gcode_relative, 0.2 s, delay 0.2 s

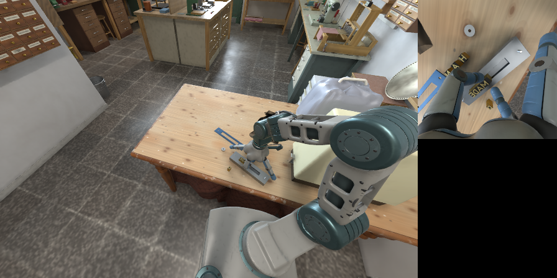R 406 27 63, 0 0 -100, -82 57 0, 27, tips 0 -23 158, 124 0 138, 0 23 157, -124 0 138. Camera 14 175 725, 61 10 -79, 17 -99 0

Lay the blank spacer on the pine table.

G91 G1 X-0.1 Y-0.4 Z-5.1 A0.0 B0.0 C0.0 S14.0
M100 (thumb) 0.0 4.7 0.2
M100 (middle) 0.0 -10.1 0.0
